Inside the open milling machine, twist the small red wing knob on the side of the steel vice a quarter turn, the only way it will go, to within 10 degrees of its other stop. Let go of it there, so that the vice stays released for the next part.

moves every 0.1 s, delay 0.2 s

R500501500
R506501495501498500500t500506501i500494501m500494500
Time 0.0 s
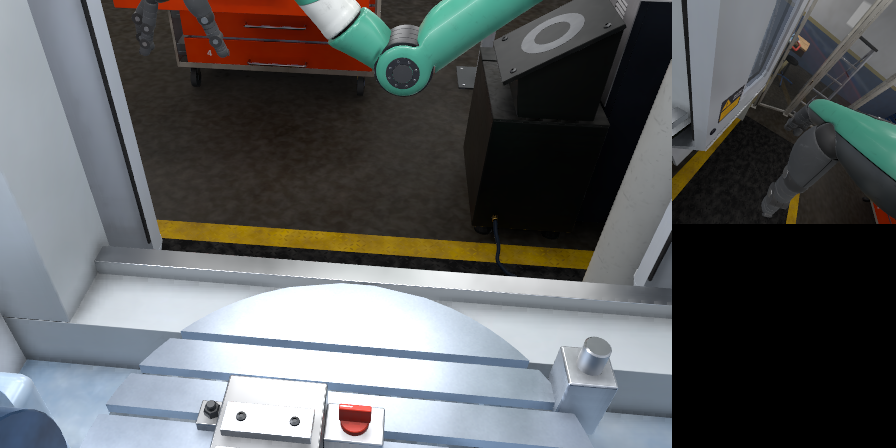C541 R430616510500600500400500510119t521486652i530630654m506630655

R515501487502495500500t500511501i500489501m500488500
R524501476502492501500t500511501i500488501m500488500
R530501467503490501500t500512500i500489500m500488500
R533502461504489501500t500512500i500489500m500488500
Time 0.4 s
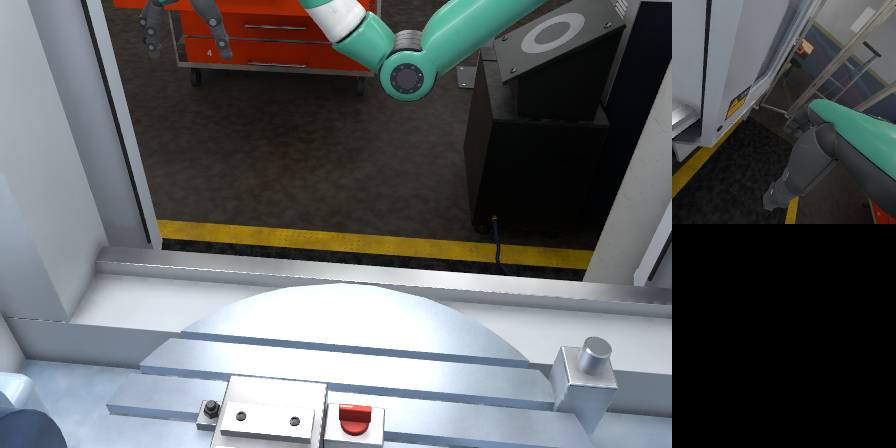C541 R434616506499600502400499504106t521495653i530620655m506622654

R532502457504488501500t500512500i500490500m500488500
R530502456504488500500t500512500i500490500m500488500
R528502455503488500500t500511500i500489500m500488500
R527503454503488500500t500499500i500501500m500499500
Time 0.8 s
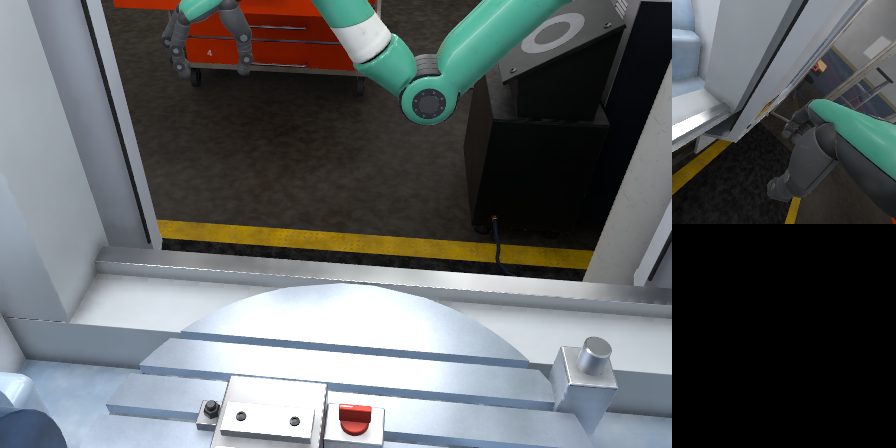C541 R448616489495600508401496487077t521509653i530607655m506607655

R526503453504488500500t500507500i500496500m500498500
R525503453504488500500t500501500i500496500m500497500
R524503453503488500500t500504500i500496500
R523504453503487500500t500502500i500498500m500499500
